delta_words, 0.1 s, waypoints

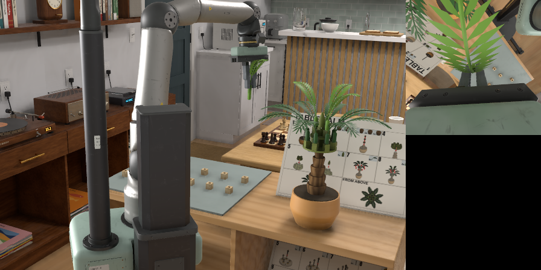R 157 299 1603, 6 99 -13, -91 0 -42, 11. Base. Camera 686, 0 28 96, 100 -2 0

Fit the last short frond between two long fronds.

R right 13 up 7 near 18 cw 8 close 10 B500500500
